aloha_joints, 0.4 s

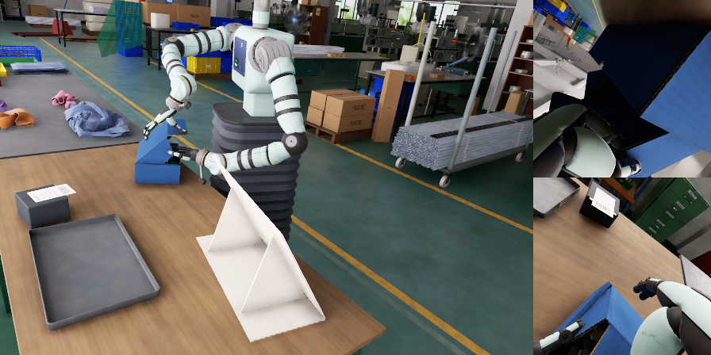R joints 86 1 -91 81 86 -95 137, 367 149 980, -20 2 -98, 98 -7 -20, 81, tips 14 -31 89, 18 110 90, 4 111 91. L joints -13 35 -34 100 -3 33 -89, 358 167 934, 99 -5 15, 5 100 0, 0, tips 13 -30 104, 17 -38 104, 4 -40 103. Torso joints 381. Base. Camera 479 1553 1462, -32 -86 -40, -95 30 10
[-0.229, 0.610, -0.592, 1.751, -0.060, 0.585, -1.550, 0.00, 0.013, -0.030, 0.104, 0.017, -0.038, 0.104, 0.004, -0.040, 0.103, 1.501, 0.019, -1.591, 1.420, 1.501, -1.657, 2.400, 1.00, 0.014, -0.031, 0.089, 0.018, 0.110, 0.090, 0.004, 0.111, 0.091, 0.381, 0.000, 0.000, 0.000]

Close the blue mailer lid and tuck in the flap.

[-0.230, 0.609, -0.591, 1.750, -0.062, 0.585, -1.553, 0.00, 0.016, -0.065, 0.083, 0.015, -0.014, 0.088, 0.004, -0.031, 0.097, 1.540, 0.050, -1.577, 1.502, 1.553, -1.704, 2.457, 1.00, 0.013, -0.031, 0.089, 0.018, 0.111, 0.090, 0.004, 0.111, 0.091, 0.381, 0.000, 0.000, 0.000]
